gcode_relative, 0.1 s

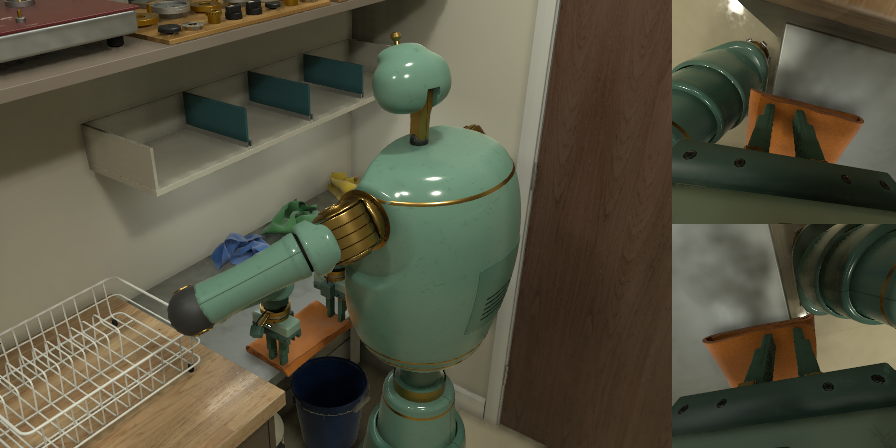R 263 -15 884, 0 0 -100, -100 0 0, 23. L 270 201 884, 0 0 -100, 100 0 0, 24. Base. Camera -610 1098 1919, 54 -69 -48, -79 -61 -1

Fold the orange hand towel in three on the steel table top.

T1 G91 G1 X0.0 Y0.0 Z0.0 A0.0 B0.0 C0.0 S23.4
